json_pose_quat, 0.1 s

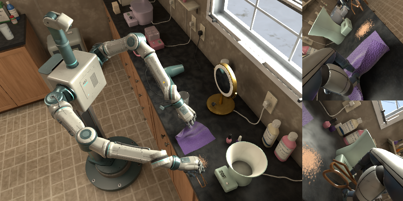R 830 -221 80, 51 -8 -86, 70 63 35, 17, tips 13 19 122, 15 70 122, 7 32 70, -8 29 64, -17 31 56. L 692 43 51, 15 16 -98, -84 54 -5, 0, tips 24 -49 117, 21 -64 123, 6 -36 87, -8 -31 78, -19 -32 71. Camera 915 -683 1135, -34 57 -75, 91 40 -11
{"right": {"position": [0.830, -0.221, 0.080], "rotation": [0.256, 0.425, 0.864, 0.078], "gripper": 0.017, "thumb": [0.013, 0.019, 0.122], "index": [0.015, 0.070, 0.122], "middle": [0.007, 0.032, 0.070], "ring": [-0.008, 0.029, 0.064], "little": [-0.017, 0.031, 0.056]}, "left": {"position": [0.692, 0.043, 0.051], "rotation": [0.105, -0.479, 0.871, 0.032], "gripper": 0.000, "thumb": [0.024, -0.049, 0.117], "index": [0.021, -0.064, 0.123], "middle": [0.006, -0.036, 0.087], "ring": [-0.008, -0.031, 0.078], "little": [-0.019, -0.032, 0.071]}}

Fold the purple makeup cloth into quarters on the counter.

{"right": {"position": [0.829, -0.220, 0.081], "gripper": 0.001, "thumb": [0.015, 0.030, 0.120], "index": [0.016, 0.059, 0.121], "ring": [-0.008, 0.029, 0.062], "little": [-0.017, 0.031, 0.057]}, "left": {"position": [0.676, 0.056, 0.049], "rotation": [0.104, -0.479, 0.871, 0.034], "thumb": [0.024, -0.060, 0.111], "index": [0.021, -0.058, 0.123], "little": [-0.018, -0.033, 0.071]}}
